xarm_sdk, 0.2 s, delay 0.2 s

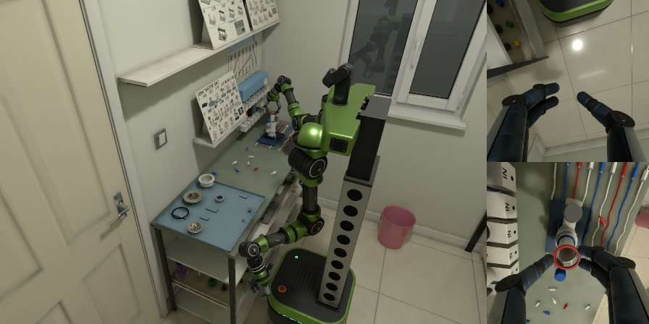R 582 -673 1000, -2 -2 -100, -97 -26 3, 35, tips 0 -29 146, 12 23 146, -12 23 146. L 160 477 676, 0 0 -100, -94 35 0, 26, tips 0 22 146, 12 -21 146, -12 -21 146. Base. Camera -166 1298 1980, 37 -74 -56, -89 -45 0
right.set_servo_cartesian([582.2, -673.5, 1000.5, 178.5, -0.8, -75.0])
right.set_gripper_position(233)
right.move_thumb(0.0, -29.0, 145.5)
right.move_index(11.5, 22.8, 146.2)
right.move_middle(-11.5, 22.6, 146.1)
left.set_servo_cartesian([159.9, 477.2, 675.6, 179.7, 0.1, -110.4])
left.set_gripper_position(177)
left.move_thumb(0.0, 22.4, 145.7)
left.move_index(11.5, -21.0, 146.3)
left.move_middle(-11.5, -21.0, 146.3)
base.move(0.0, 0.0, 0.0)

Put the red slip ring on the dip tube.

right.set_servo_cartesian([582.1, -673.0, 991.8, 179.0, -1.7, -75.0])
right.set_gripper_position(134)
right.move_thumb(0.0, -23.8, 144.6)
right.move_index(11.5, 18.0, 145.1)
right.move_middle(-11.5, 18.5, 144.9)
left.set_servo_cartesian([160.1, 477.4, 675.5, 179.7, 0.1, -110.4])
left.set_gripper_position(176)
left.move_index(11.5, -20.9, 146.3)
left.move_middle(-11.5, -20.9, 146.3)
